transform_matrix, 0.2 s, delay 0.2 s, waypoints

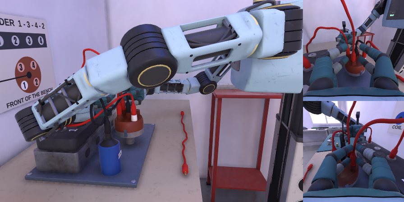R 494 72 167, 12 99 -1, 99 -12 1, 4, tips 19 -8 132, 19 12 132, -19 13 130, -19 -14 130. L 504 180 190, -34 -94 -1, -94 34 0, 26, tips 19 21 131, 19 -21 131, -19 -21 131, -19 21 131. Base. Camera 201 746 366, 26 -93 -28, -96 -26 -2
right matrix: -0.005 0.992 0.123 0.494 0.012 -0.123 0.992 0.072 1.000 0.007 -0.012 0.167; gripper: 0.004; thumb: 0.019 -0.008 0.132; index: 0.019 0.012 0.132; middle: -0.019 0.013 0.130; ring: -0.019 -0.014 0.130
left matrix: 0.002 -0.939 -0.344 0.504 -0.008 0.344 -0.939 0.180 1.000 0.004 -0.007 0.190; gripper: 0.026; thumb: 0.019 0.021 0.131; index: 0.019 -0.021 0.131; middle: -0.019 -0.021 0.131; ring: -0.019 0.021 0.131
base: 0.000 0.000 0.000

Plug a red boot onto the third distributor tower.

right matrix: -0.008 0.993 0.115 0.496 0.011 -0.115 0.993 0.073 1.000 0.010 -0.010 0.171; gripper: 0.000; thumb: 0.018 0.001 0.128; index: 0.019 0.000 0.127; middle: -0.019 0.006 0.127; ring: -0.019 -0.007 0.127
left matrix: 0.001 -0.937 -0.350 0.504 -0.006 0.350 -0.937 0.179 1.000 0.003 -0.006 0.191; middle: -0.019 -0.020 0.131; ring: -0.019 0.020 0.131
base: 0.000 0.001 0.000
